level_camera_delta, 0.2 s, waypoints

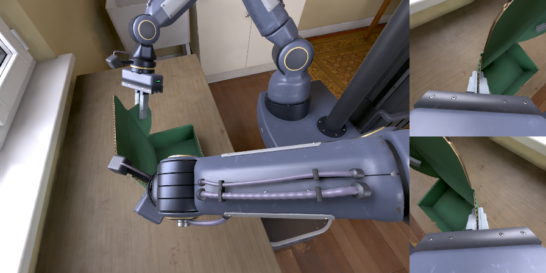R -210 446 415, -19 84 -51, -87 10 48, 3. L -140 445 178, -44 84 31, 45 -10 89, 3. Base. Camera 612, -4 81 59, 100 5 0

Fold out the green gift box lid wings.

R499501504496484499502 L500500495504518501501 B500500500
